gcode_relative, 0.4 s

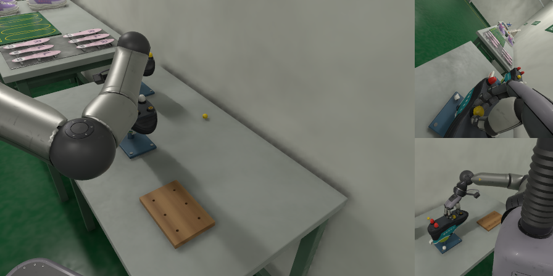R 388 -257 183, -1 0 -100, 60 80 0, 14, tips 10 26 104, 21 51 105, 5 53 105, -9 36 47. Base. Camera -194 -743 619, 73 31 -61, 40 -92 2

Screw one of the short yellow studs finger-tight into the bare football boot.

G91 G1 X0.7 Y-0.7 Z-0.2 A0.0 B0.1 C50.7 S25.4
M100 (thumb) 1.9 -3.9 1.1
M100 (index) -1.0 5.4 0.0
M100 (middle) 0.3 3.6 0.0
M100 (ring) 0.0 -1.6 5.4
